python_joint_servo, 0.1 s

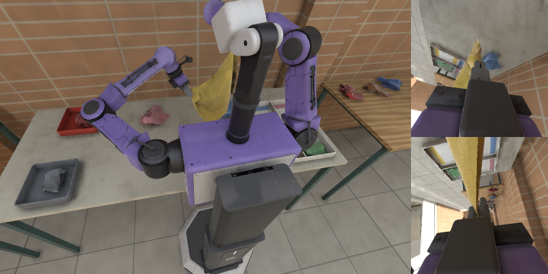R joints 161 -5 30 75 9 -137 -10, 475 -176 1284, -1 -68 -74, 100 -2 1, 6. L joints 93 45 106 106 -39 -103 -157, 468 77 1101, -1 -42 -91, 95 28 -14, 2. Torso joints 755. Base. Camera -283 189 1667, 63 -17 -76, -23 -97 3
right.servo_j([2.814, -0.092, 0.530, 1.318, 0.165, -2.389, -0.183])
right.gripper.move(0.006)
left.servo_j([1.623, 0.787, 1.851, 1.843, -0.674, -1.794, -2.736])
left.gripper.move(0.002)
torso.move(0.755)
base.move(0.000, 0.000, 0.000)

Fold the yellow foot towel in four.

right.servo_j([2.807, -0.166, 0.481, 1.260, 0.209, -2.481, -0.180])
right.gripper.move(0.004)
left.servo_j([1.604, 0.782, 1.863, 1.836, -0.691, -1.735, -2.732])
left.gripper.move(0.005)
